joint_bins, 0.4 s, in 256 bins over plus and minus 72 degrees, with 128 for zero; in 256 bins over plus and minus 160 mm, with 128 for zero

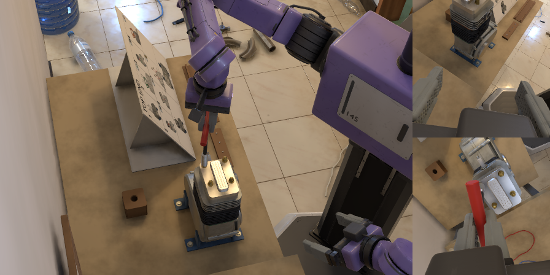R joints 132 70 72 119 68 127 -29, 402 -277 450, 0 0 -100, -55 84 0, 13. L joints 107 65 70 124 -27 -53 -47, 395 63 365, -10 -80 -59, -99 13 0, 94. Torso joints 824. Base. Camera 1100 268 1592, -47 -37 -80, -66 75 5

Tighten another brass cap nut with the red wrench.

128 128 128 128 128 128 128 29 128 128 128 128 128 128 128 255 128 128 128 128
